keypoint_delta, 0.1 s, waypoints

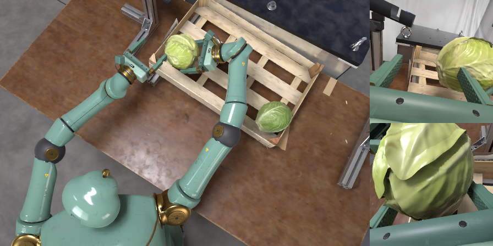R 13 971 547, -83 53 17, 21 2 98, 105. L -113 930 559, 64 1 77, 77 1 -64, 96. Camera 1912, 0 96 28, 100 0 0

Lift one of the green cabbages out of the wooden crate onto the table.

R498496498501500503497499495 L503500500502500502492502504
